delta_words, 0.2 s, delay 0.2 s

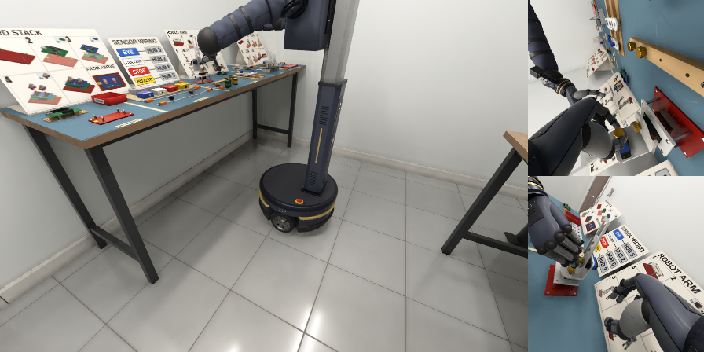R -346 143 1615, -23 97 -11, -86 -26 -43, 33, tips 15 23 124, 24 71 125, 7 71 125, -10 40 66, -21 39 59. L -365 168 1464, -79 42 44, -47 3 -88, 5, tips 16 -32 124, 16 -61 125, 6 -44 68, -10 -40 60, -21 -39 55. Base. Camera 1127, 1 55 83, 100 -2 0

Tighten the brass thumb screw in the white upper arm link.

R away 1 tipaway 0 close 1t500500500i500500500m500500500r500500500l500500500 L right 1 down 2 away 1 tipnear 46 tipleft 24 close 5t499491498i501508498m500500496r500500498l500499497 B500500500
